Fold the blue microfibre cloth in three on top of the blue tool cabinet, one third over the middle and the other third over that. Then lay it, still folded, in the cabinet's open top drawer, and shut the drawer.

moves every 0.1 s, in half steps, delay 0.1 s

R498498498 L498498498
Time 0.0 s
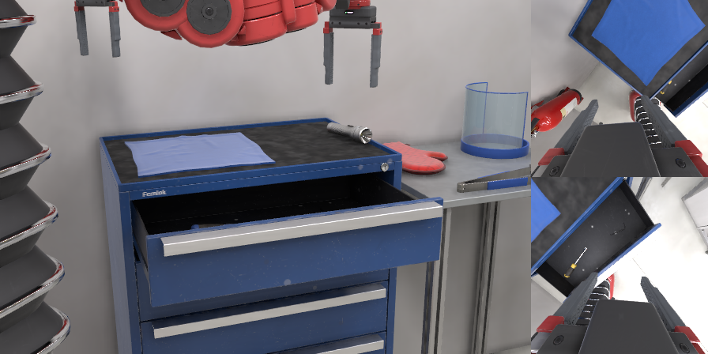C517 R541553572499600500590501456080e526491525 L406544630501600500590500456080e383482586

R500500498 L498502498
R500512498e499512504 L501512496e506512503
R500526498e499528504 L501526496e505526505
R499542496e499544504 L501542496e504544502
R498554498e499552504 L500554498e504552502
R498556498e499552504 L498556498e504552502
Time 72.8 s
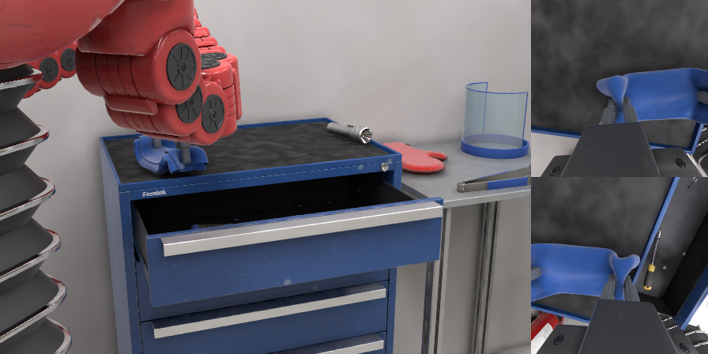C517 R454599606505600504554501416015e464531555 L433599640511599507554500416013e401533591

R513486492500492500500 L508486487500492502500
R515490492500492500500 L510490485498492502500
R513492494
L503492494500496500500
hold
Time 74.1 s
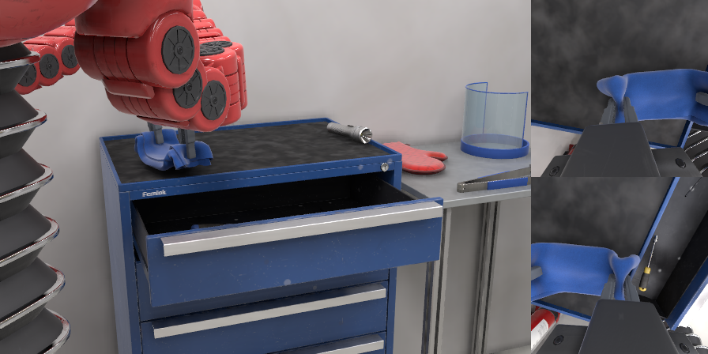C517 R457597605504600504558500418015e466528555 L434597638511599507558500419013e402533590

R504492497500498500500 L503494494500498500500
R511488495500496500500 L505488491500496500500
R515484494500494500500 L507484489
R519484494500492500500 L508484487500494500500
R521484493500492500500 L512486485500492500500
R523484491500490500500 L514486484500490500500
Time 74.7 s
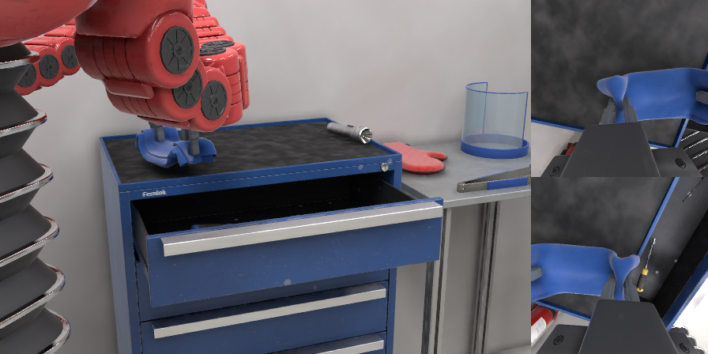C517 R460594605504600504561500421015e469527554 L436594637511599508561500421013e403532589

R528486489500490500500 L514486482500490500500
R532488488500488500500 L517486478500488500500
R536490486500486500500 L521488474500486500500
R540492485500484500500 L526490471500484500500
R546494484498482500500 L530492470500482502500
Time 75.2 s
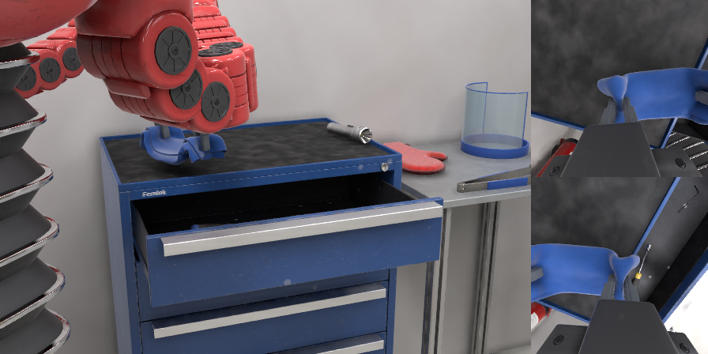C517 R465592603504600505567501426015e473527552 L439592633510599509567500426013e405533587

R552494484498478500500 L535492466498480502500
R562494488500476500500 L541492461498476502500
R570492489500472498500 L546492457500472500500
R578494488500470498500 L552492452500470500500
R580494486500468498500 L557492451500468500500
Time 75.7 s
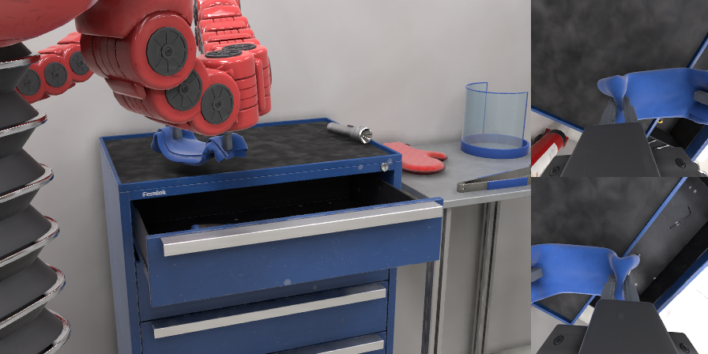C517 R478591601504600505579500438015e482527549 L448591626508599510579500438013e412534582

R584494487500466498500 L559494447498466502500
R584494487500464498500 L561496445498466502500
R582494488500464498500 L563496446498466500500
R580496488502466498500 L563496448498466500500
R580496488502466498500 L561498447498466500500
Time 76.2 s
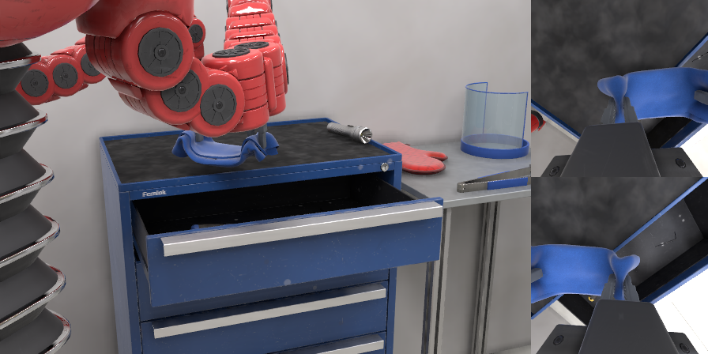C517 R497590598504600506592499460015e494526545 L461590615505599510592500460013e422534575

R580496488502464496500 L559500447498464500500
R582498488502464496500 L563500446498464500500
R582500488502462496500 L568500440498462500500
R582504486502462496500 L575502437498462500500
R580508486503462494500 L575506435498462500500
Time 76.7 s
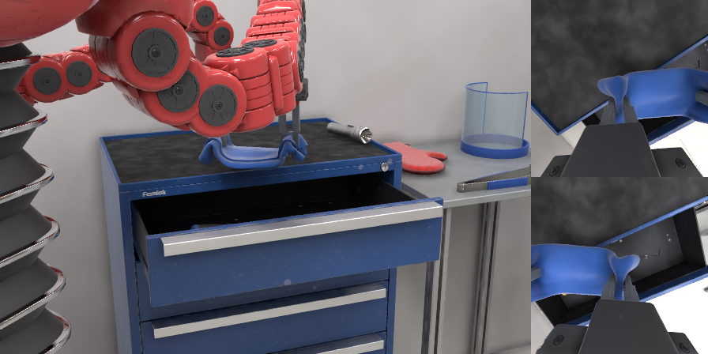C517 R517591596504600509599497489015e507525541 L477591601501600509599500489013e436532568

R574508487503464494500 L571506436498464500500
R570508489503466494500 L566506440498466500500
R562506492502468496500 L561506445498468500500
R554506491502470496500 L556510455498470500500
R541508493502476496500 L549512464500476500500
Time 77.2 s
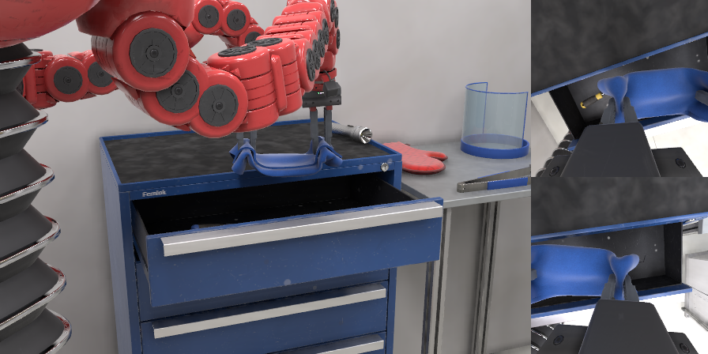C517 R532593594504599511599495514014e516525538 L492593589499600507599500514013e449532562

R533512496502480496500 L540514471500480498500
R524520499501482496500 L531520478502484498500
R518528500501484496500 L525530479500486498500
R514538502501486496500 L520540484500486500500
R514546500500488498500 L516548486500488500500
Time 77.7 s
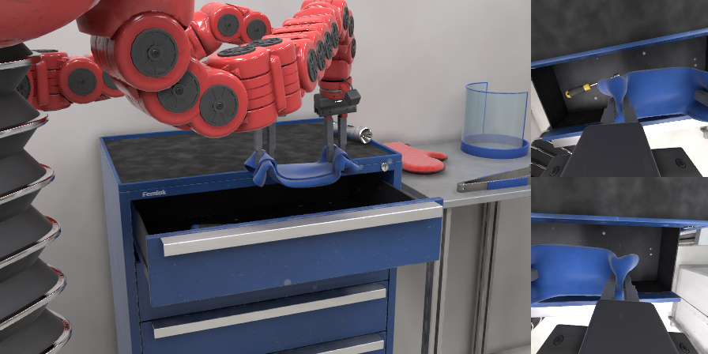C517 R537598594504599512596493526014e519526538 L499598584498600507597500525013e455534559

R512552500502490498500 L514552488502490500500
R510552499502492498500 L514552488502492498500
R511548495 L514548488500494498500
R513544496500496498500 L513544490500496498500
R513542494 L513540492
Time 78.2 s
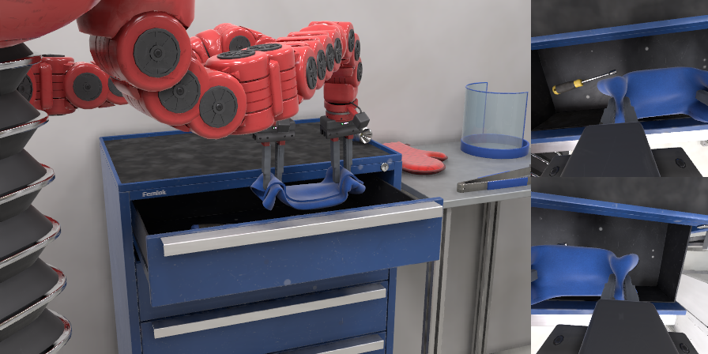C517 R541609594504599513595492531014e520532539 L502610582497600507595500531013e459540557

R509542493 L513536492
R511540489 L509536489
R510538487e506542497 L509534489e517466508
R509536489 L509536491500498498500
R507536493 L505534495
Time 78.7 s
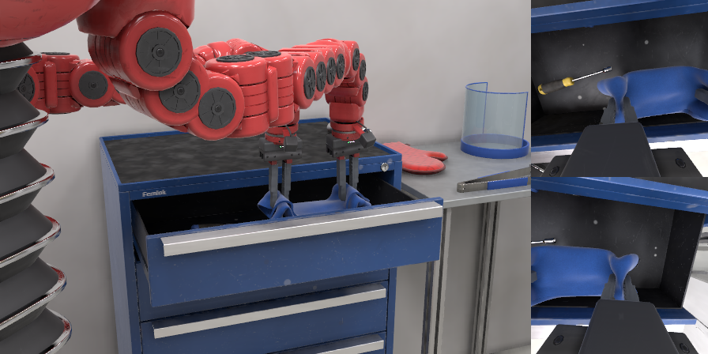C517 R544619592504599513595492532014e521538539 L506619580497600507595500531013e462543556

R509534495 L507536493
R509530493 L507532493
R507528491 L503530494
R505526489 L501528492500500500500
R503524488 L501526494
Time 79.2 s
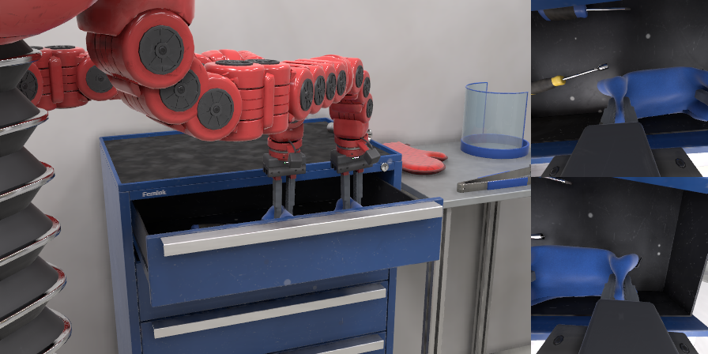C517 R546627591504599513594492532014e522545539 L508627579498600506595500532013e465543555

R501522490 L503526494498500498500
R501520492 L503526494
R499518494 L501522496
L499512496
R496502498
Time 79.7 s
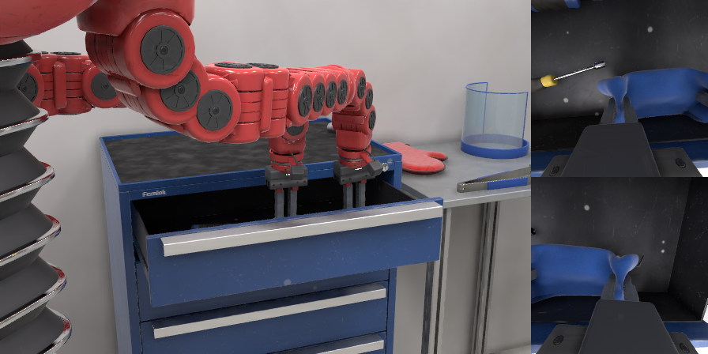C517 R547632590504599513595492532014e523548538 L509633578498600505595500531013e467548554

hold
L496496499500498500500
hold
hold
hold
hold
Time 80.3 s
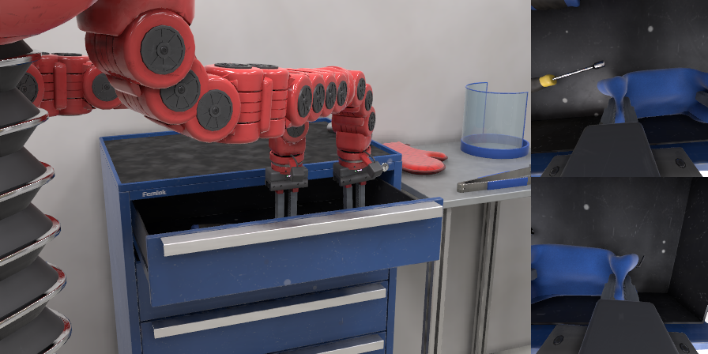C517 R547633590504599513595492532014e522549538 L509633578498600506595500532013e467548554

hold
R494496497
R492496497 L494496499
hold
R492496497
R494496497
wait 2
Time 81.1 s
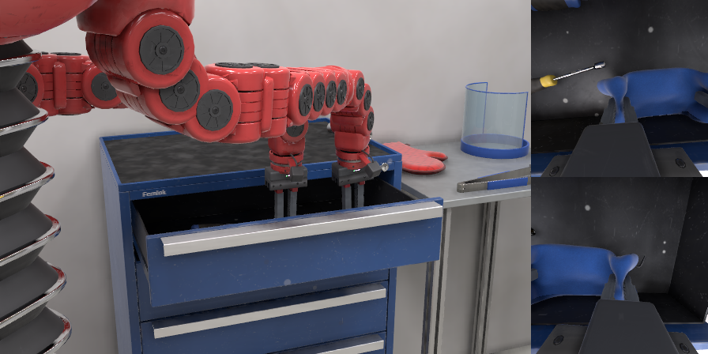C517 R547632590504599513595492532014e522548538 L509633578498600506595500532013e467548554

R496504498 L496504498
R499512496502498500500 L497510496
R499518494 L497516496
R499520494 L497518496498500500500
R499522494502500500500 L499520496
R497522496 L499522496498498498500
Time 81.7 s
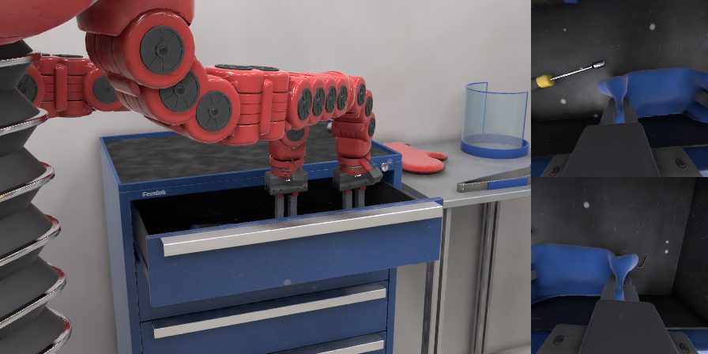C517 R547636590504599514594492532014e523551538 L509636578498600505595500532013e467550554

R496522498 L499522496
R496520498502498500500 L497522496
R494518497 L496522498e506524497
R499516496 L498520500
R499514496500500500500 L498516500
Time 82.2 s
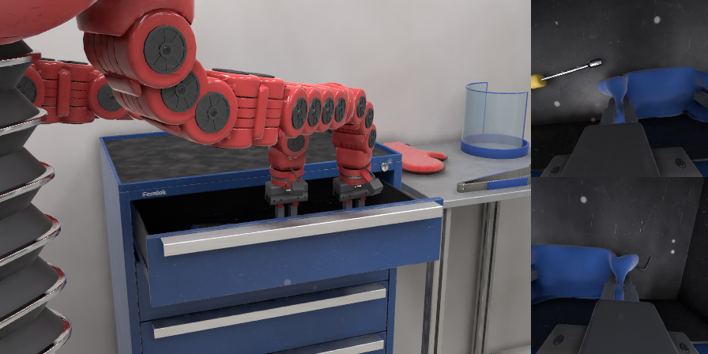C517 R547642589503599515594493532014e522557537 L509642577499600504595500532013e468556553

R499512496 L496512499
R496510498 L494512497
R496508498500498500500 L494510499
R496504498 L496506498
R497502496 L496504498
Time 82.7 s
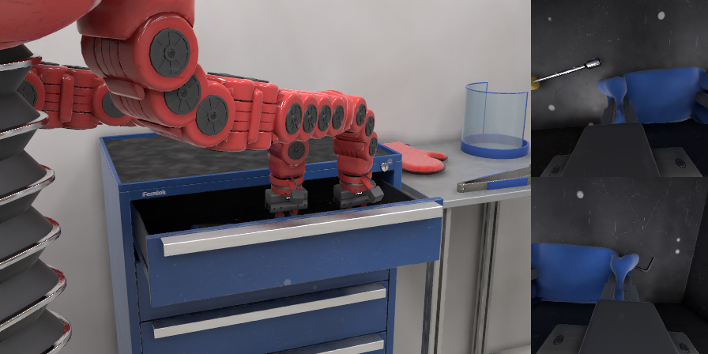C517 R547645589502599515595493532014e521559539 L509645577499600504595500532013e469558552

hold
R495500495 L496500498500500500500
hold
hold
hold
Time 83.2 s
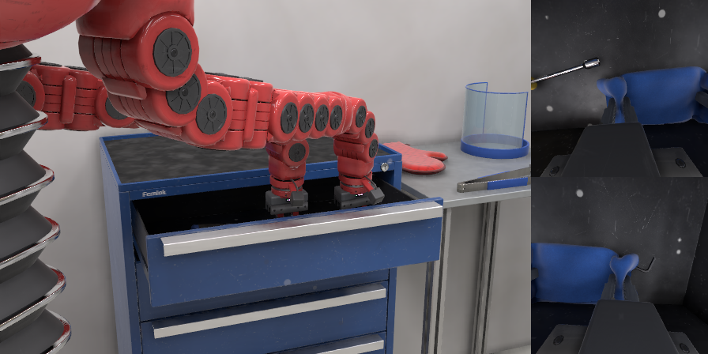C517 R547645589502599515595493532014e521560539 L509646577499600504595500532013e470559551

L494498497
R495498495498500500514
R495498493498500502500 L494494497498500498500e497492512
R493498493498500504507e496488516 L492490497496500498500e498478518
R491498493 L490488497
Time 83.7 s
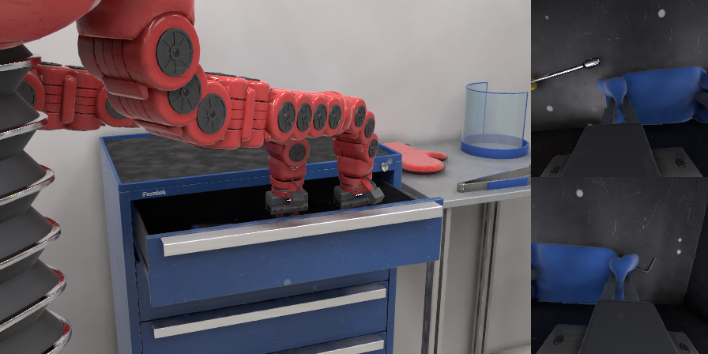C517 R547645589502599514595494532019e520560540 L509646577499600504595500532013e470558551

R491496493500500502497 L485488492
R491496493500500502505e494518497 L485486492
R489496491498500504510 L483490492
R487498490498500504500 L483492494
R487498490498500504506 L481498494
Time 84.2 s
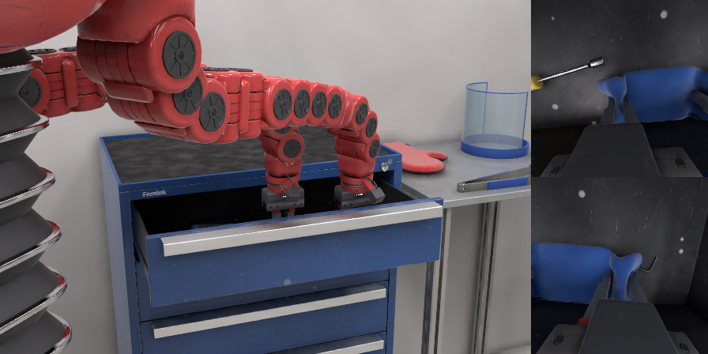C517 R546645589499599513595497532032e520558541 L507644576500600503595499532013e470547554

R485500490e497524492 L485496494
R487496492500500502506 L483496492
R489496495 L483496492
R487498494502500500506 L483498494
R488496497 L481498494
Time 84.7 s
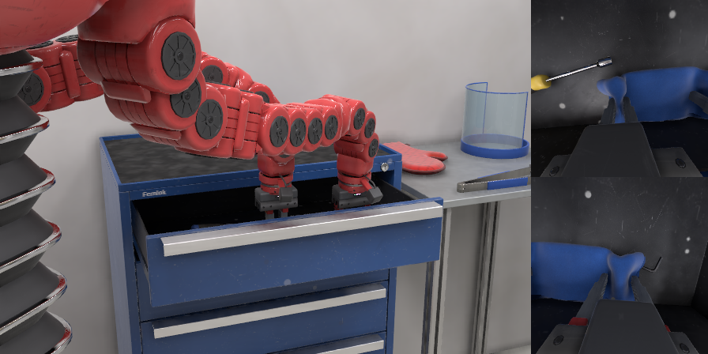C517 R544645588497599512595499532044e519565539 L504644575500600503595499532013e470543554

R486498496500500500505 L483496494
R486498498 L481496494
R486498496500500500506 L481498494
R488498497 L481498494
R490498497500500500506 L479498493
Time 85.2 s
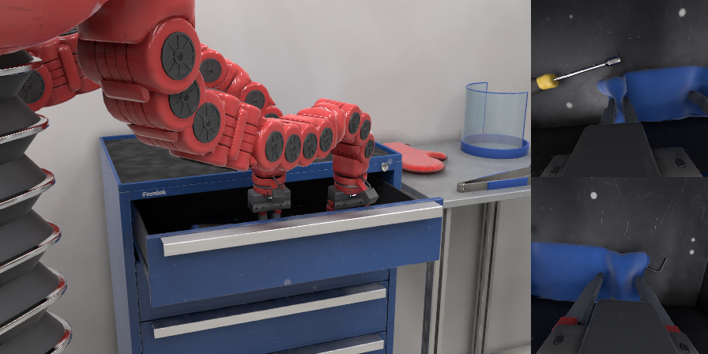C517 R542645587497599512595499532061e516570537 L500644574500600503595499532013e470539554

R490498497 L479502493500498502500
R490498497500500500506 L484504496e489508505
R492498497 L488504497
L490506497
R496498498 L493506495e487514506
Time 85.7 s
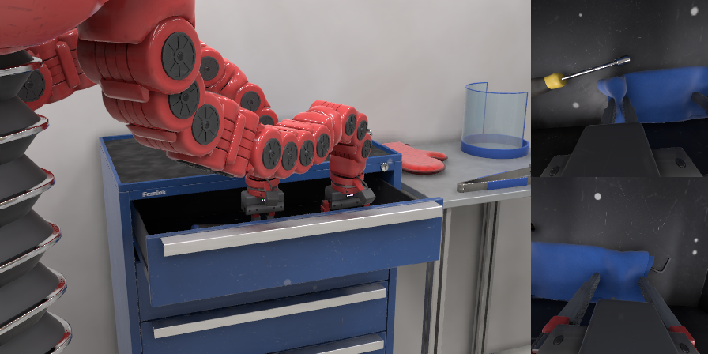C517 R540645587497599513595499532072e515572536 L496645573499600503595500532013e468539554

Re501492506 L495506495500500498514
L494504497500500498503e485516508
Re501498506 L492504497498500500508
L494500497e485514506
Re501506504 L495502495498500500505
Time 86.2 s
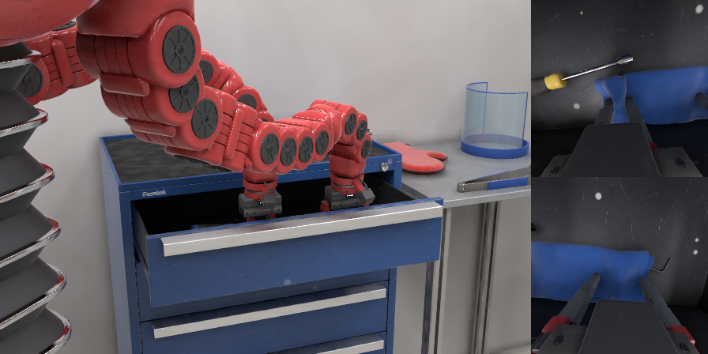C517 R540645587497599513595499532073e515570536 L496646573499600503595500532022e467540554

L494498497e485510504
Re503484506 L495496495500500500505e485510506
L493500495
L492496497500500500505e485510506
L492500497
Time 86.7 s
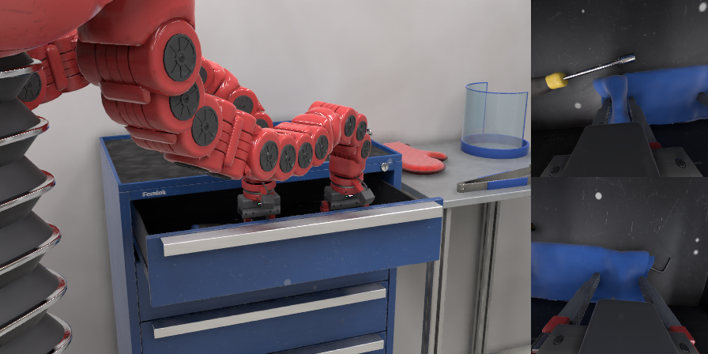C517 R540645587497599513595499532073e515572536 L495646572499600502595500532036e464542555

L492500497500500500506e483514508
Re503488506 L490500497
L490500497500500498505e483514508
L490500497
L490498499500500498505e481512508
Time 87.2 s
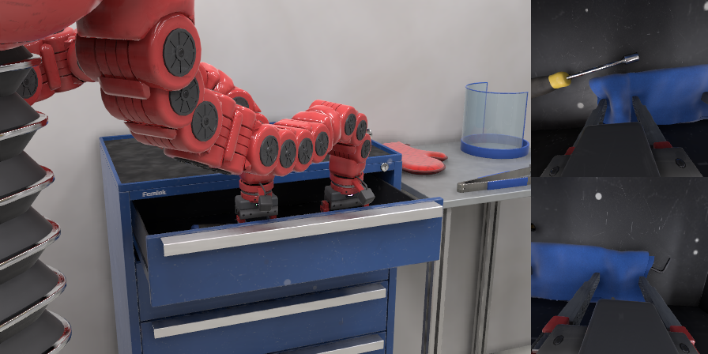C517 R540645587497599513595499532073e515571536 L493647572499600503595500532048e461543555

L492498499
L492498499500500500506e483516508
Re501500504 L492496497
L490496497498500500505
L489498495
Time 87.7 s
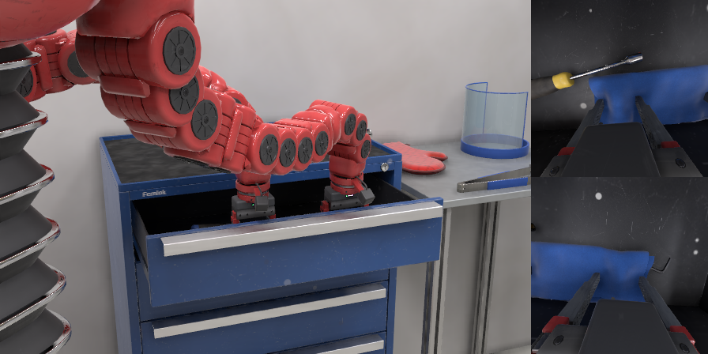C517 R540645587497599513595499532073e515571536 L492646571500600503595500532058e458544555

L486498496500500500505
L486498496
L486496496500500500506
L488496497
L489496495
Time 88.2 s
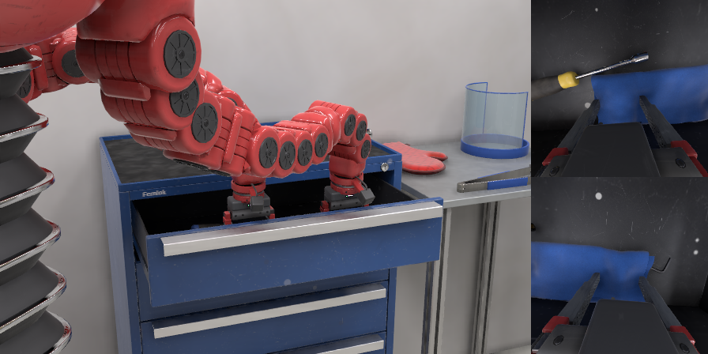C517 R540645587497599513595499532073e515572536 L489646571500600502595500532074e455543555

L491498495
hold
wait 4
L500498498
R500500500
hold
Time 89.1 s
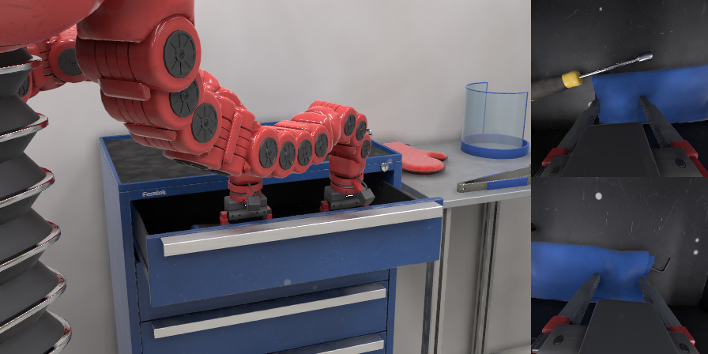C517 R540645587497599513595499532073e515572536 L488646570500600502595500532074e455543555

L500498498
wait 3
R498494500 L498494498
R498490500 L500490498500500502500
R498486500 L498486500
R498482498498500500500 L498484500
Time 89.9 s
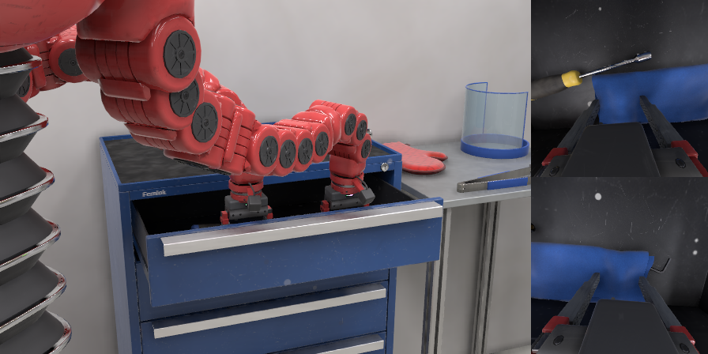C517 R540645587497599513595499532073e515571537 L489646570499600502595500532074e455543554

R498478498 L496480499500500502500
R500474498 L498476500500500502504
R500472498 L498472502
R500468498 L500468502498500502500
R500464498498500500500 L499466504498500504500
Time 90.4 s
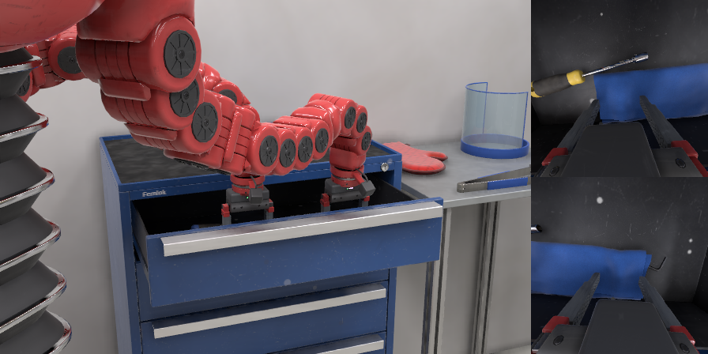C517 R541640587497599512595499532073e515569537 L489641570498600502595501532078e455540554

R498462498498500500503 L498464504
R499456496496500499500 L495460507499502504500
R499450496496500499495 L497454512500504502500e488486515
R503440494496500501500 L498446514498506502500e479494522
R505434491494500501492 L498442518498506502500e474502527
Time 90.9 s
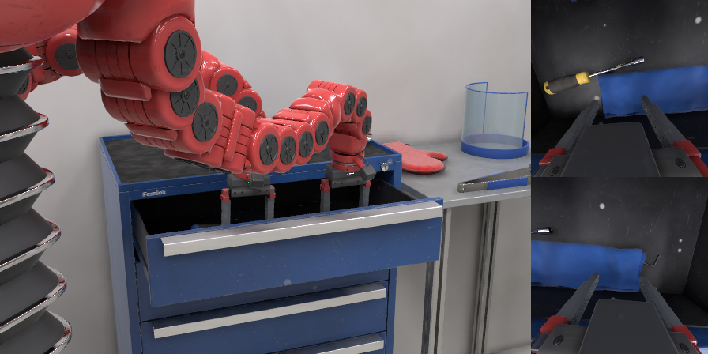C517 R541631586498599510595499532075e515564538 L489633572496600501595504531078e453536556

R508430487494500501500 L495438524498506502500e472510529
R512430487494500501500 L494434530498506502500
R510440483 L492436531496506501500
R512450483494500503496 L492438533
R508466481 L493450527498504502500
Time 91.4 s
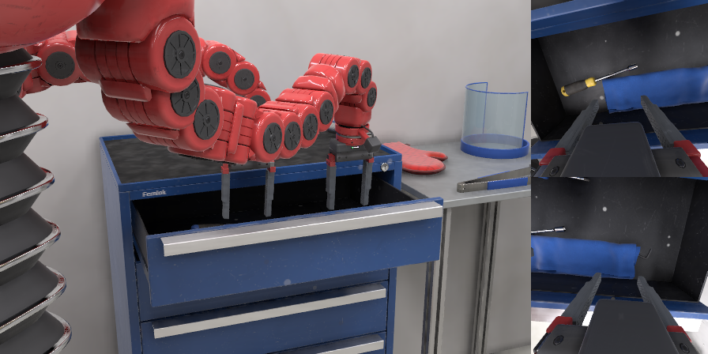C517 R543617584497600507595501532064e518555539 L489619578495600500597505526078e448534561

R506478481494500503500 L494462517
R508488481496498501500e503480506 L496470514500504502500
R509490479496498501500e493472511 L496472514
R510486471496500501496e487466506 L492470515500506500500
R514482455496500503500e492460497 L488464519498508498500
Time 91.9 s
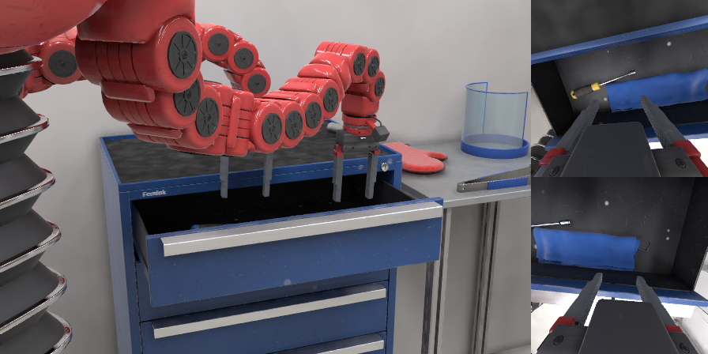C517 R545614580495600503594504533064e519552539 L488612582494600499597506524078e448531563

R520484440493500505500e497460492 L483458522500512498500
R523488430493500505500e501456490 L481456524500512498500
R521490432494500503494e499458490 L481456526500512498500
R518494436494500501500e496462487 L480456528501512496500e481484520
R512504435e494476485 L476462527501512496500
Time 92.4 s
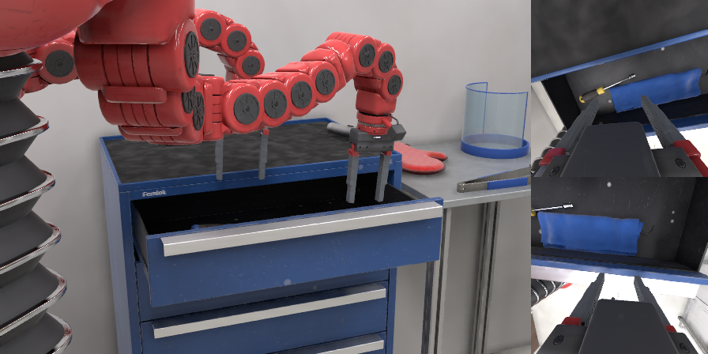C517 R550611568491600500594508532054e518544536 L485604587495600500599505516078e444528566

R508512437e490482483 L474462527501512496500e475494519
R503516442498500500495e488482482 L472462527500512498500
R500524450e491482489 L473468521500512498500e480496518
R497524463500500500500 L473472521500510498500
R499522480502500496500 L475472521500510498500
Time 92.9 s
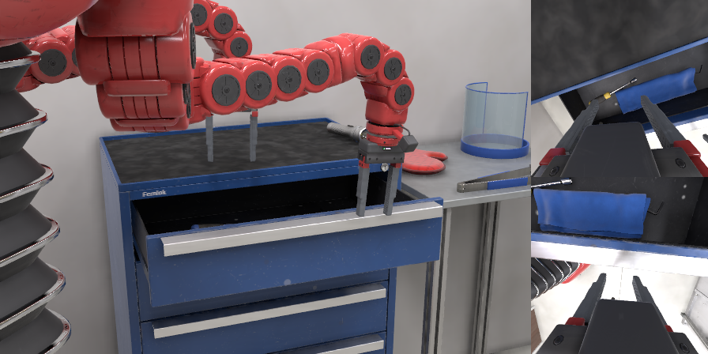C517 R552615555490600498594510532049e516539532 L480596593498600501600502507078e438526569

R496524487502500496497 L473476519500508498500
R495522495502500496500 L473478519500508498500
R494520499502500496500 L474480517498508498500
R496520499502500496500 L476482515498508498500
R498516500502500496500 L483486510
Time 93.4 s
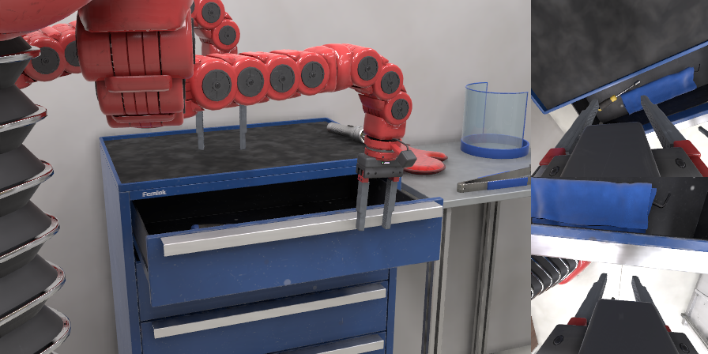C517 R551621553492600499594508532046e514540530 L475591598500600501600500500078e433524572

L489492505
R500502500502500498503
hold
hold
R498496498500500500496
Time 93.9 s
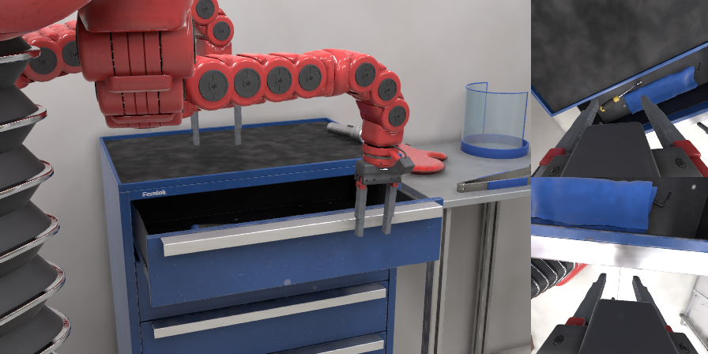C517 R551623553494600500595506532049e513541530 L473589600500600500600500498078e431524573

hold
hold
hold
R498498502
R499500504
R497500506
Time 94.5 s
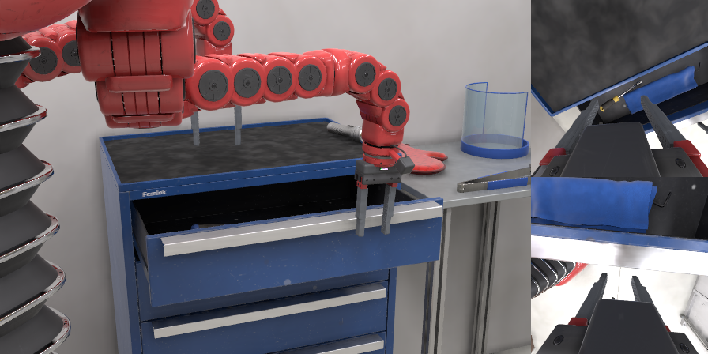C517 R551623553494600500594506532045e513541530 L473589599500600500600500498078e431524573

R497500506
R497498506
R497498508
R495498507
R495498509
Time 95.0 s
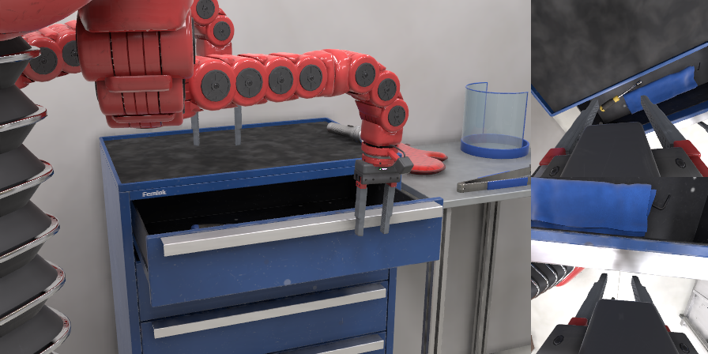C517 R551623555494600500594506532045e513541531 L473589599500600500600500498078e431524573

R495498509
R495498509500500498500
R495498511
R494496513502500498500
R494496515
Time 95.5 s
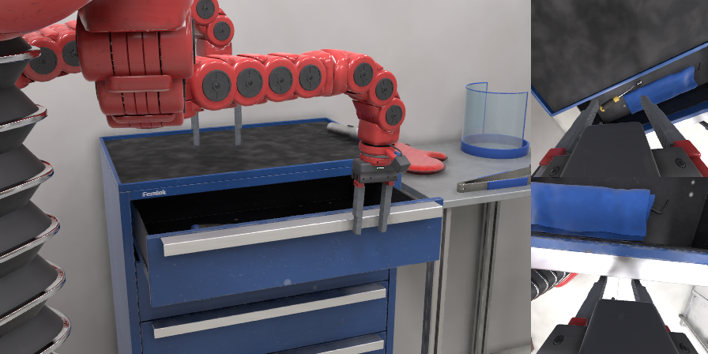C517 R550624557494600500595505532045e512541532 L473589600500600500600500498078e431524573

R494496515
R491496521504500499500
R489496523
R487496527
R484496528504500499500
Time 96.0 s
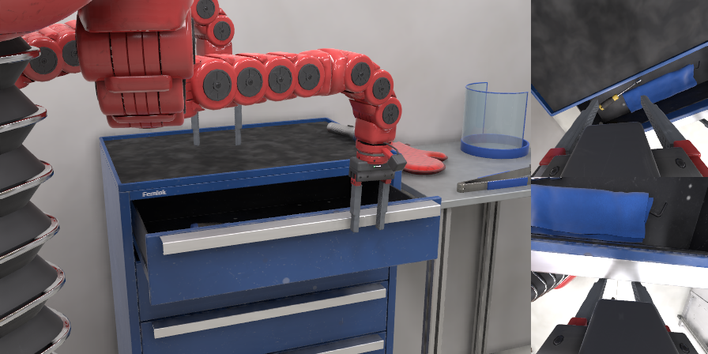C517 R549623561495600502595504532045e512541534 L473589599500600500600500498078e431524573

R484496530506500499500
R484496532506500499500
R484496534506500499500
R481496538506500499500
R481496540506500499500
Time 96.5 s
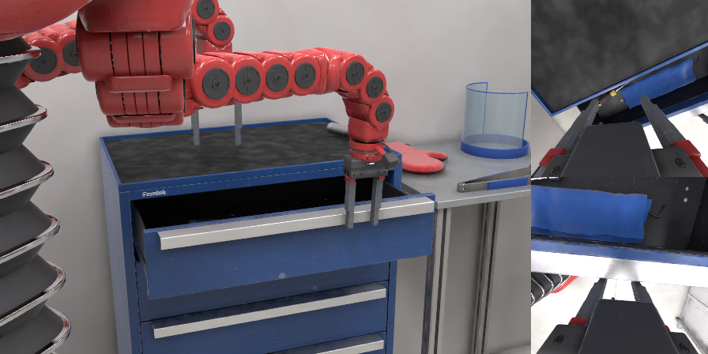C517 R547623566496600504595502532044e510541536 L473589599500600500600500498078e431524573

R483496542506500499500
R483496542506500499500
R483496542506500499500
R483496542506500499500
R485496540506500499500
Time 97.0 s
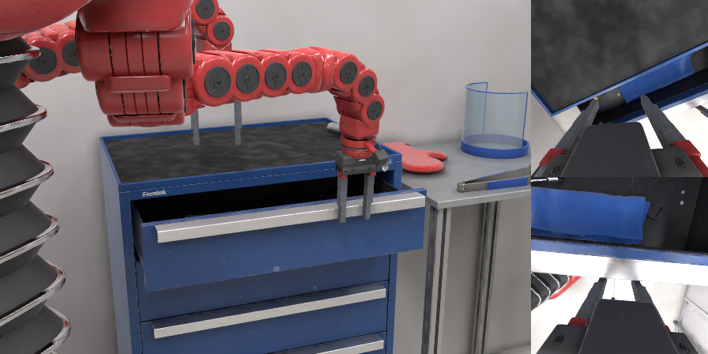C517 R545623575498600508595500532045e508541539 L473589599500600500600500498078e431524573

R483496540506500499500
R483498540506500499500
R483498538506500499500
R481498538506500499500
R484496532506500499500
